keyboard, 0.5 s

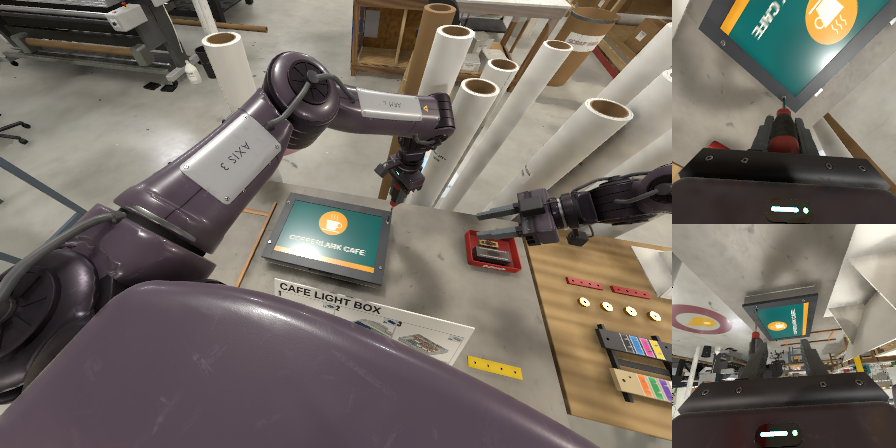R 348 450 283, -67 71 22, -31 -1 -95, 47. L 185 536 446, 0 100 0, -40 0 92, 29. Base. Head 23 57. Camera 1626, 0 84 54, 100 0 0

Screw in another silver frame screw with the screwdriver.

L> d1 e56 x29
